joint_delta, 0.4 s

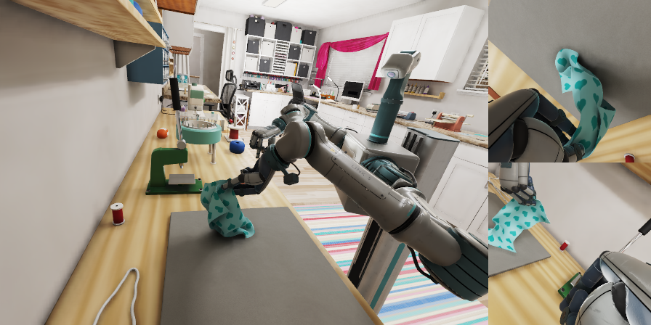R joints 114 45 88 124 60 58 -148, 468 56 145, 21 22 -95, 68 67 30, 0, tips 21 44 80, 18 49 119, 6 36 87, -8 31 78, -20 32 71. L joints 112 97 93 122 -61 -85 -99, 507 368 162, 93 17 -31, 18 54 82, 0, tips 18 -42 123, 24 -60 122, 6 -54 124, -8 -29 64, -17 -31 56. Torso joints 627. Camera 402 848 431, 13 -92 -37, -98 -19 11

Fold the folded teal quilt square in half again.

R500500500500500500500500t500500500i500499500m500500500r500500501l501501500 L457564501511522548391501t499479490i499507498m499514493r500500499l501500501
